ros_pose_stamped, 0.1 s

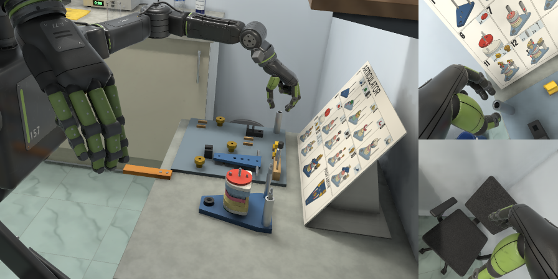R 357 -308 379, 0 0 -100, 86 -51 0, 96, tips 15 -12 123, 21 106 124, 4 106 125, -13 107 122, -28 104 102. L 563 484 101, 0 0 -100, -99 -11 0, 30, tips 15 -24 124, 24 -69 126, 6 -69 126, -10 -40 66, -21 -39 59. Base. Camera 583 -726 645, -16 85 -49, 97 22 7
right_pose: {position: {x: 0.3569, y: -0.3078, z: 0.3791}, orientation: {x: 0.868, y: 0.497, z: 0.000, w: 0.001}}
right_gripper: {position: 0.0960}
right_thumb: {thumb_x: 0.0150, thumb_y: -0.0120, thumb_z: 0.1231}
right_index: {index_x: 0.0211, index_y: 0.1057, index_z: 0.1242}
right_middle: {middle_x: 0.0040, middle_y: 0.1062, middle_z: 0.1253}
right_ring: {ring_x: -0.0125, ring_y: 0.1067, ring_z: 0.1216}
right_little: {little_x: -0.0281, little_y: 0.1044, little_z: 0.1022}
left_pose: {position: {x: 0.5628, y: 0.4842, z: 0.1007}, orientation: {x: 0.743, y: -0.669, z: 0.001, w: 0.000}}
left_gripper: {position: 0.0298}
left_thumb: {thumb_x: 0.0151, thumb_y: -0.0241, thumb_z: 0.1244}
left_index: {index_x: 0.0242, index_y: -0.0688, index_z: 0.1257}
left_middle: {middle_x: 0.0060, middle_y: -0.0690, middle_z: 0.1257}
left_ring: {ring_x: -0.0097, ring_y: -0.0403, ring_z: 0.0663}
left_little: {little_x: -0.0210, little_y: -0.0392, little_z: 0.0595}
base: {forward: 0.0000, left: 0.0000, turn_left: 0.000}

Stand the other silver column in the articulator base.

right_pose: {position: {x: 0.3567, y: -0.3077, z: 0.3792}, orientation: {x: 0.868, y: 0.497, z: 0.000, w: 0.001}}
left_pose: {position: {x: 0.5628, y: 0.4835, z: 0.0988}, orientation: {x: 0.744, y: -0.669, z: 0.001, w: -0.001}}
left_gripper: {position: 0.0293}
left_thumb: {thumb_x: 0.0154, thumb_y: -0.0244, thumb_z: 0.1244}
left_index: {index_x: 0.0243, index_y: -0.0694, index_z: 0.1257}
left_middle: {middle_x: 0.0060, middle_y: -0.0689, middle_z: 0.1258}
left_ring: {ring_x: -0.0098, ring_y: -0.0403, ring_z: 0.0655}
left_little: {little_x: -0.0207, little_y: -0.0392, little_z: 0.0595}
base: {forward: -0.0001, left: 0.0000, turn_left: 0.000}
